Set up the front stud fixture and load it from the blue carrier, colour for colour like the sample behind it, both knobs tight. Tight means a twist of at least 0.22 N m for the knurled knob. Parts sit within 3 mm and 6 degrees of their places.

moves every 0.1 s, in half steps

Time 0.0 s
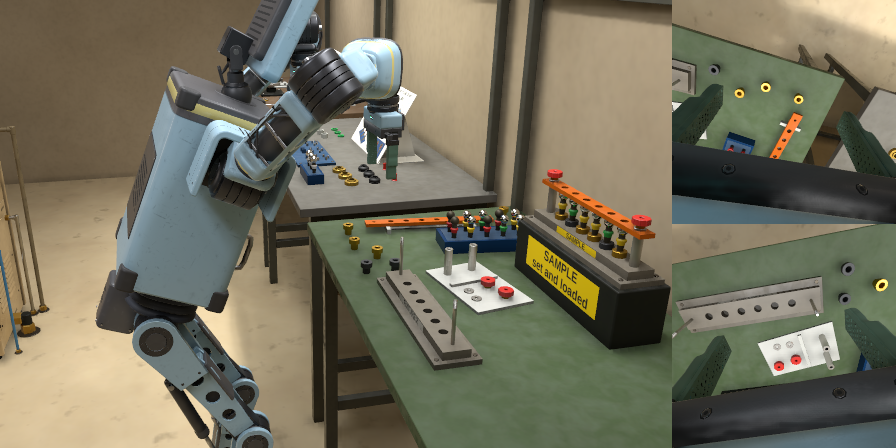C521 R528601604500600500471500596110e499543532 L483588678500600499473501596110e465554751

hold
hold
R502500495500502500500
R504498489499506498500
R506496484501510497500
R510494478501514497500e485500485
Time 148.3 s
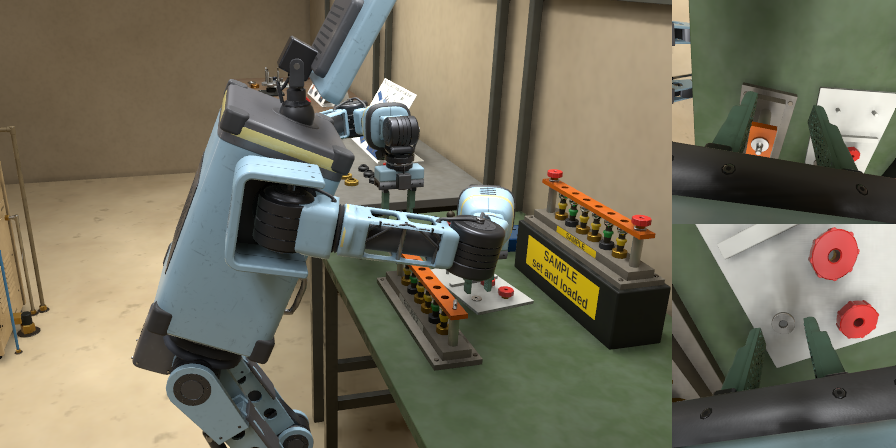C521 R584674601500600500597500523038e563613527 L541642641500600500597500522050e514596714

R500536500
R500522500
hold
hold
R500500500500500500462
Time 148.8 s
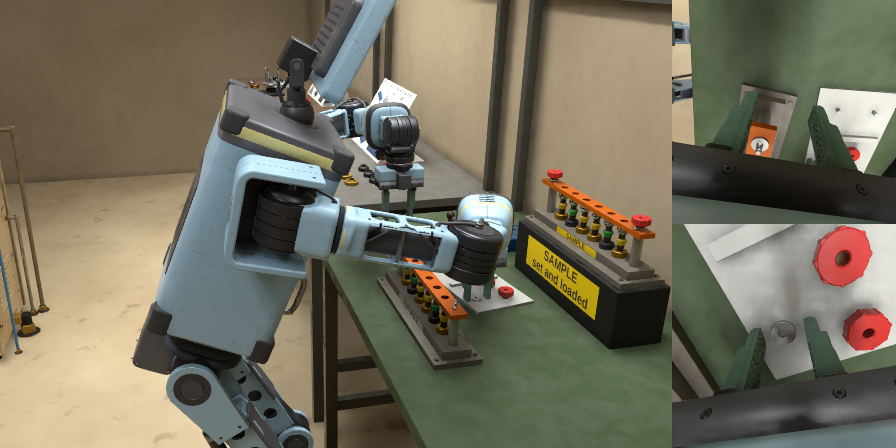C521 R584678601500600500597500523037e562616527 L541642641500600500597500522050e514596714

hold
hold
hold
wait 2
R496476491
R493452479
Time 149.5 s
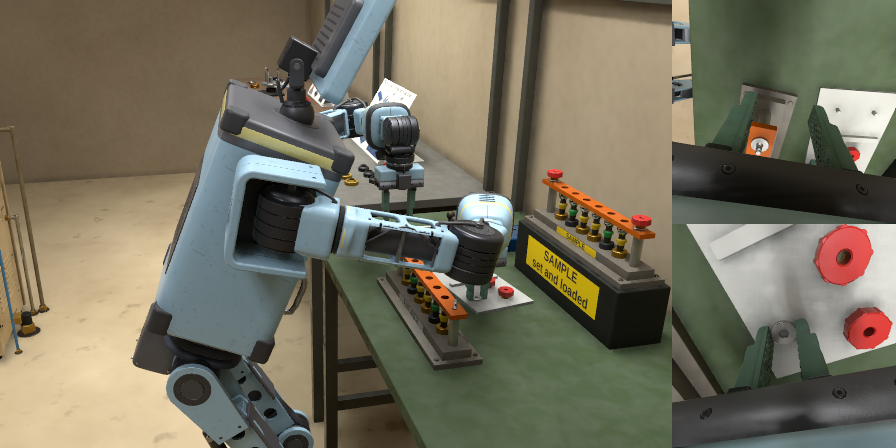C521 R584676600500600500597500523023e562615526 L541642641500600500597500522050e514596714

R484440454
R475440432
R473440422
R471438419
R471440419
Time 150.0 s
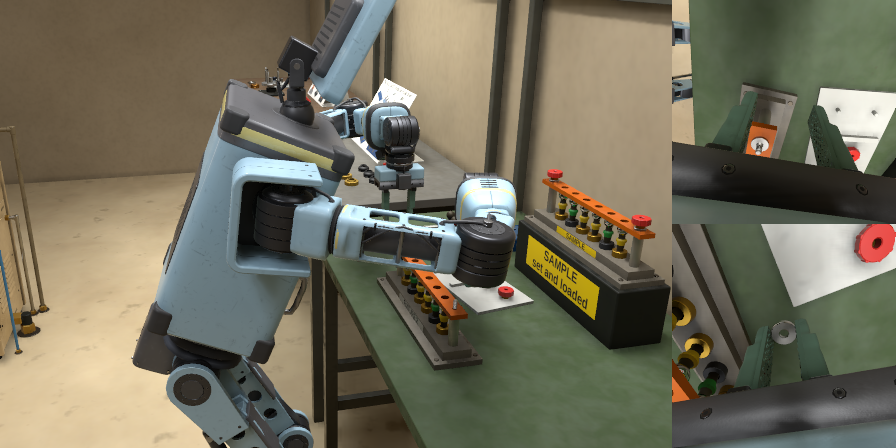C521 R578659583501600501597499523023e563607507 L541642641500600500597500522050e514596714

R472440421e485464426
R471444419
R470448417
R467458414
R467464410
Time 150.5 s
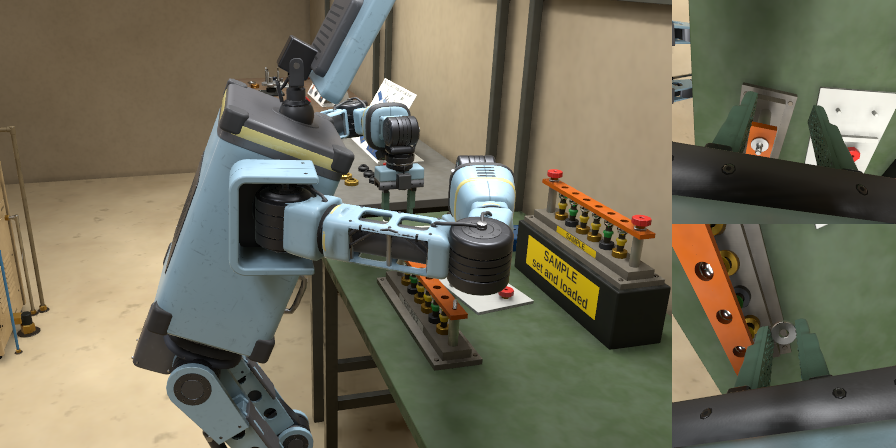C521 R570645561501600501597499523023e556600486 L541642641500600500597500522050e514596714

R465474406
R466484408
R473498422
R480510443
R489510470
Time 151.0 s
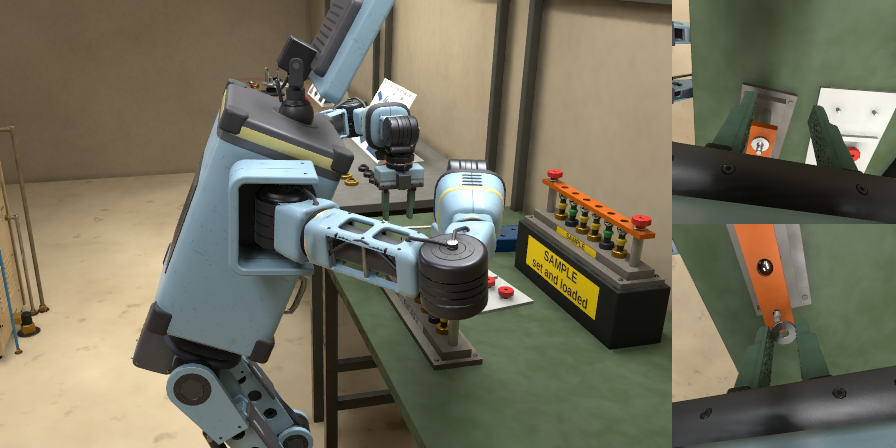C521 R562642540500600501597499523023e543599466 L541642641500600500597500522050e514596714

hold
hold
hold
R497510508
R496520515498500501500
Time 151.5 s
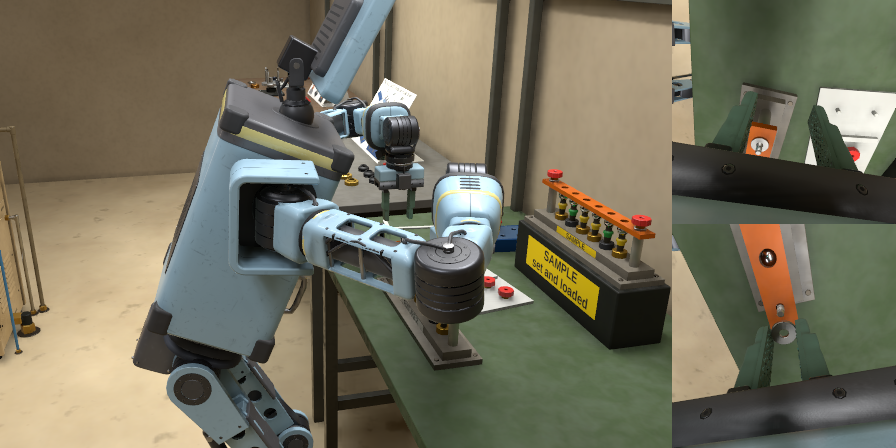C521 R561643539500600500597500523023e542600465 L541642641500600500597500522050e514596714

R495522513
R499518507e503502503
R499516503e499500498
R500516500
R499522498
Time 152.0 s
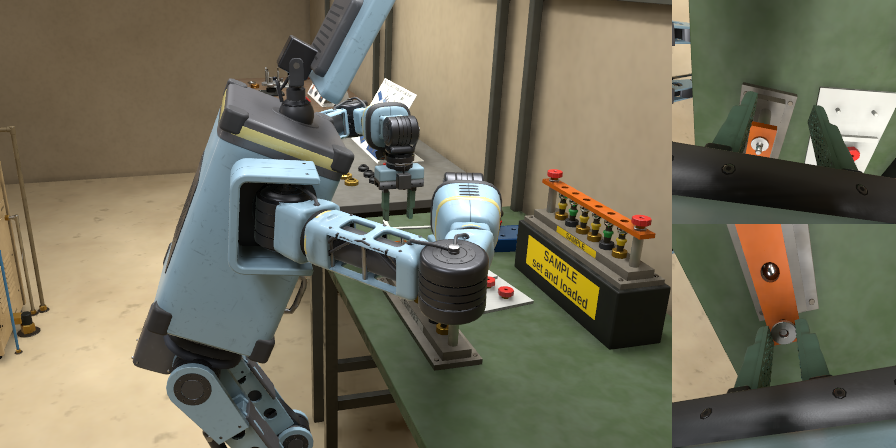C521 R560648541500600499597500523023e543601467 L541642641500600500597500522050e514596714

R500526500
R500518500
hold
hold
R500500500500500500513
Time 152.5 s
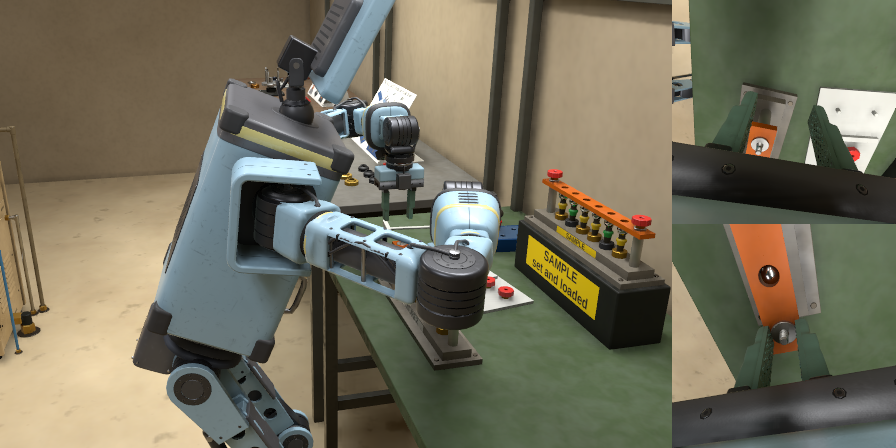C521 R560652541500600499597500523023e543603467 L541642641500600500597500522050e514596714

hold
hold
hold
R500496500500500500514
R500470500
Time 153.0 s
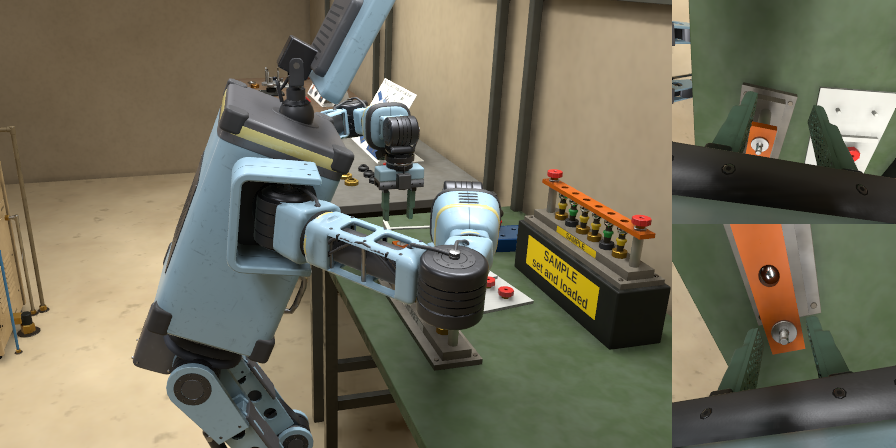C521 R560652541500600499597500523049e543603467 L541642641500600500597500522050e514596714

R504444505500498500500
R521448532500492500500
R541466563500486500500
R554496583500482500500
R560518592500478500500e552502589
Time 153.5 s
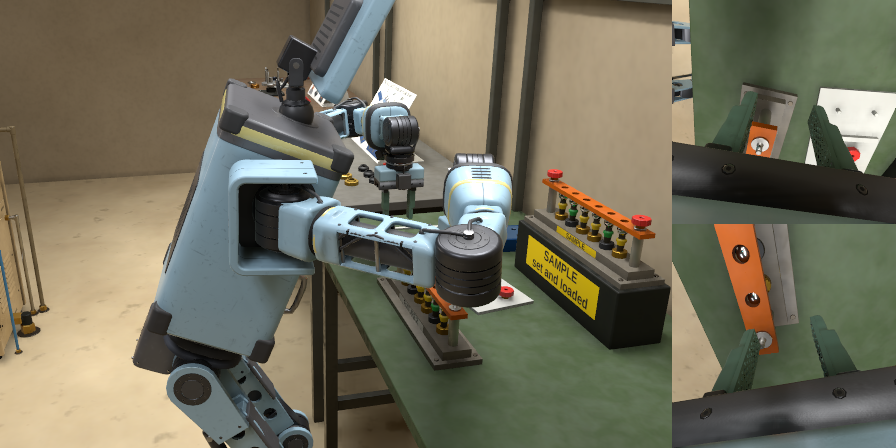C521 R568642553500600500595500531050e552599479 L541642641500600500597500522050e514596714

R560534592500478500500
R559540590502478499500
R556546589502478499500
R558546588501478497500
R558546588501480497500
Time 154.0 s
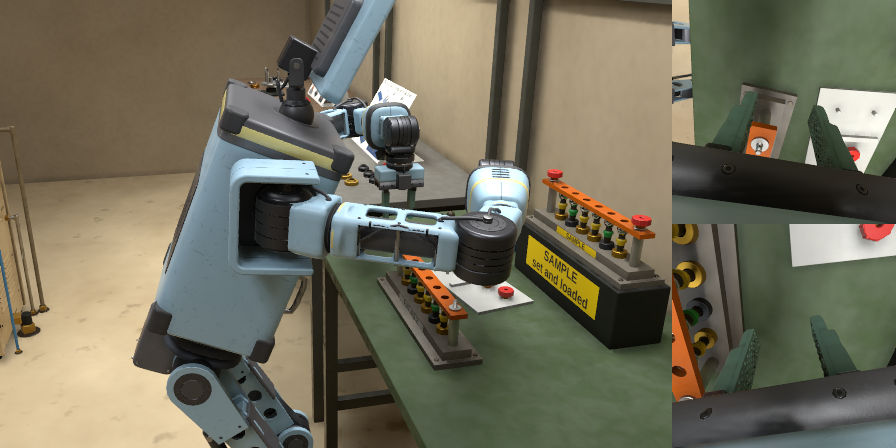C521 R584653577499600499586501550050e562603504 L541642641500600500597500522050e514596714

R558548588502480499500
R559548590502478499500
R557548586501478497500
R548542575501482497500
R538532557501486497500
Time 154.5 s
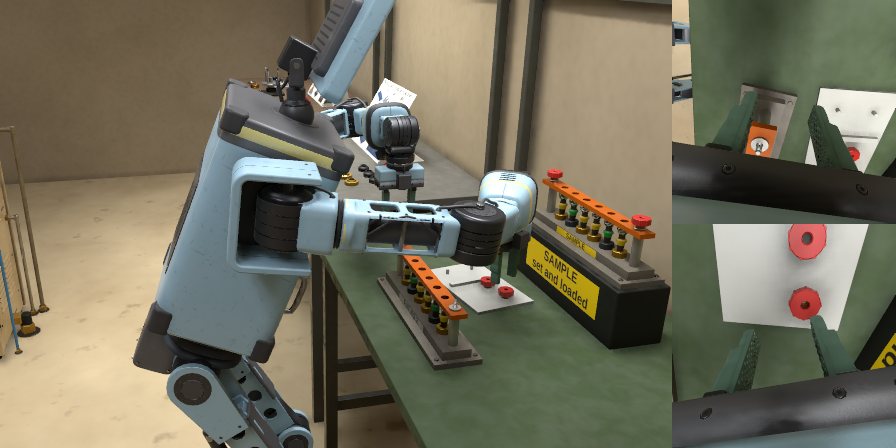C521 R598665599499600499575501566050e563608531 L541642641500600500597500522050e514596714

R523516532501492497500
R508506509
hold
hold
R501516497500492500500
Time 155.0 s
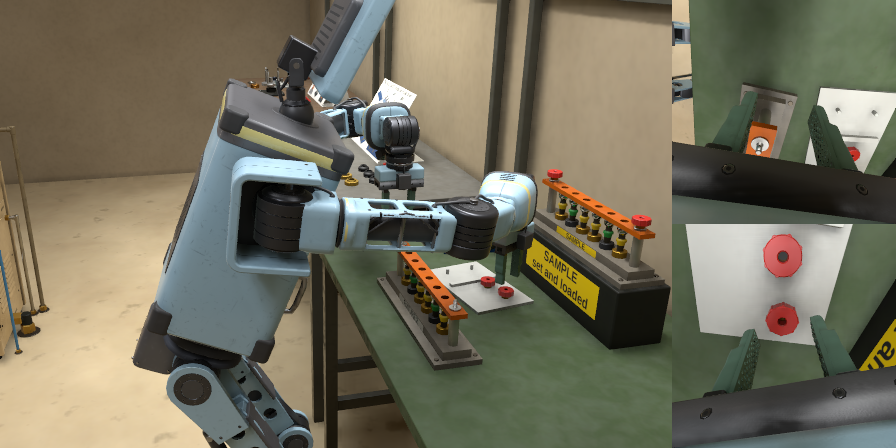C521 R601667603500600500573500568050e562608537 L541642641500600500597500522050e514596714

R501532497500484500500
R499542498500486500500
R499538498
R499524498502498499500
R500510500
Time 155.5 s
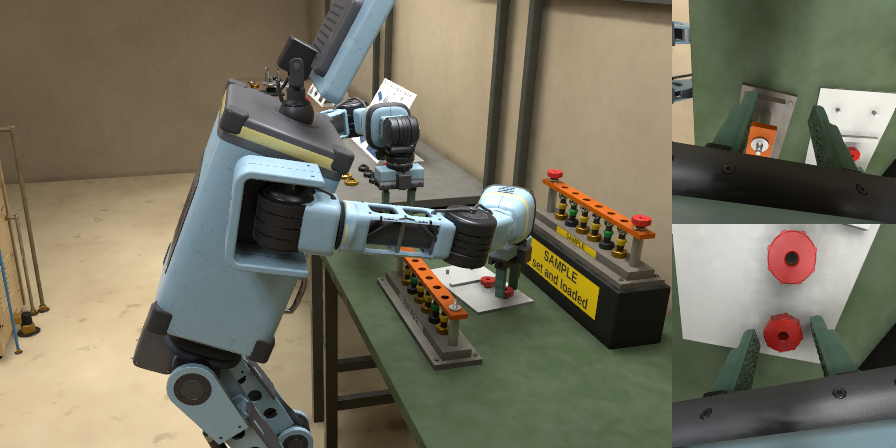C521 R601676603500600500567500575050e561613537 L541642641500600500597500522050e514596714

hold
R500500500500500500460
R500498500500500500460
R500498500500500500460
R500500500500500500466
